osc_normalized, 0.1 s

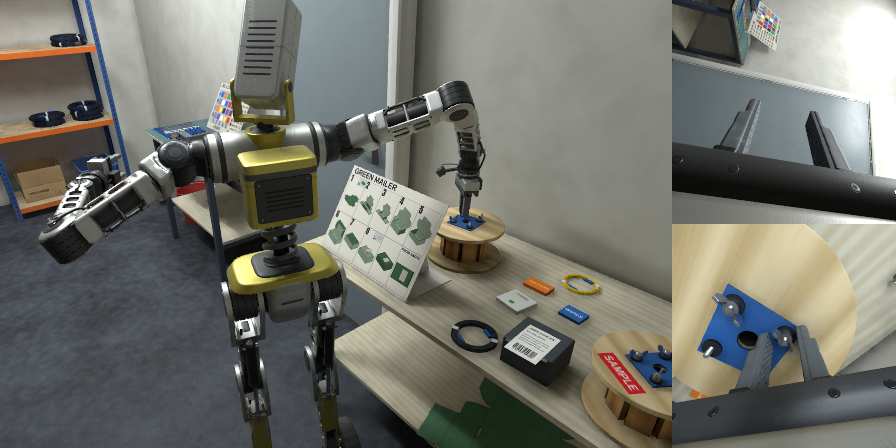R 60 -633 943, 0 0 -100, 95 -32 0, 27. L 419 394 1128, 91 -41 0, 0 0 100, 50. Base. Camera -1119 223 1620, 84 -29 -46, -34 -94 -2

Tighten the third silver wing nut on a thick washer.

[0.000, 0.000, 0.000, 0.001, 0.001, -0.004, 0.26, 0.000, 0.000, 0.000, 0.000, 0.000, 0.000, 0.09, 0.000, 0.000, 0.000]
